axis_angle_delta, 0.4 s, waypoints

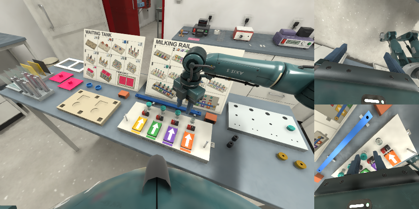R 461 -112 99, 0 0 -100, -79 -62 0, 39. L 217 472 205, 0 0 -100, -19 -98 0, 110. Base. Head 0 45. Camera 111 1 471, 70 0 -71, 0 -100 0

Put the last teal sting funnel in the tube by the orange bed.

right position: -1.9 -16.4 0.0; rotation: 0.67 0.69 -0.27 0.1
left position: 0.0 -0.1 0.0
base: 0.0 0.0 0.0
